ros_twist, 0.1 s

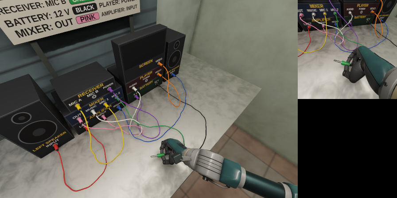R 334 -72 56, -8 53 -84, 100 7 -5, 2, tips 18 33 107, 19 56 108, 7 43 70, -10 40 62, -21 40 56. Base. Camera 129 -9 651, 67 -3 -74, -5 -100 0

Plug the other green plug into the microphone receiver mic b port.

twist: {linear: {x: 0.116, y: 0.178, z: 0.123}, angular: {x: -0.01, y: 0.63, z: -0.68}}
gripper: {position: 0.000}
thumb: {thumb_x: 0.002, thumb_y: 0.030, thumb_z: -0.017}
index: {index_x: 0.008, index_y: -0.022, index_z: -0.015}
middle: {middle_x: 0.000, middle_y: 0.001, middle_z: -0.018}
ring: {ring_x: 0.001, ring_y: -0.001, ring_z: -0.017}
little: {little_x: -0.007, little_y: -0.010, little_z: -0.008}
cmd_vel: {linear: {x: 0.000, y: 0.000}, angular: {z: 0.00}}
